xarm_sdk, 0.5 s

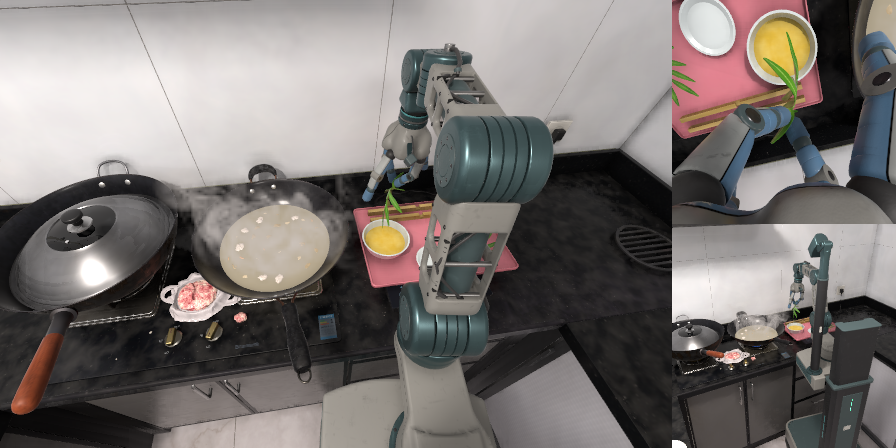R 592 31 276, 4 3 -100, 78 62 5, 0, tips 0 -4 158, 97 0 156, 0 13 160, -97 0 156. Base. Head 2 49. Camera 18 165 757, 66 2 -75, 3 -100 0
arm.set_servo_cartesian([591.9, 30.6, 276.4, 177.2, -0.2, 128.7])
arm.set_gripper_position(0)
arm.move_thumb(0.0, -3.6, 158.1)
arm.move_index(97.4, 0.0, 155.8)
arm.move_middle(0.0, 12.9, 159.8)
arm.move_ring(-97.1, 0.0, 156.1)
base.move(0.0, 0.0, 0.0)
head.move(1.7, 48.6)

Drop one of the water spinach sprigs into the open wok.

arm.set_servo_cartesian([563.7, 157.3, 289.0, 180.0, 0.0, 128.6])
arm.move_thumb(0.0, 18.3, 142.6)
arm.move_index(97.3, 0.0, 155.8)
arm.move_middle(0.0, -22.0, 135.5)
arm.move_ring(-97.8, 0.0, 156.2)
base.move(0.1, 0.0, 0.0)
head.move(1.8, 48.6)
